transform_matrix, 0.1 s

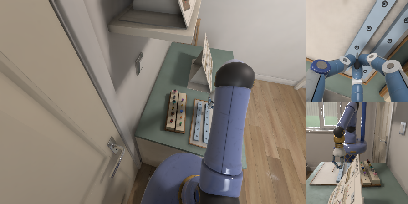R 578 -56 91, 0 0 -100, 0 100 0, 5, tips 0 -11 147, 10 5 147, -8 5 147. Base. Camera 11 172 783, 57 17 -80, 28 -96 0
matrix: -1.000 0.002 0.000 0.578 0.002 1.000 0.000 -0.056 0.000 0.000 -1.000 0.091; gripper: 0.005; thumb: 0.000 -0.011 0.147; index: 0.010 0.005 0.147; middle: -0.008 0.005 0.147
base: 0.000 0.000 0.000

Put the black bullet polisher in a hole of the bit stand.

matrix: -1.000 0.002 -0.001 0.580 0.002 1.000 0.000 -0.051 0.001 0.000 -1.000 0.095; gripper: 0.000; thumb: 0.000 -0.006 0.144; index: 0.002 0.001 0.143; middle: -0.001 0.001 0.142
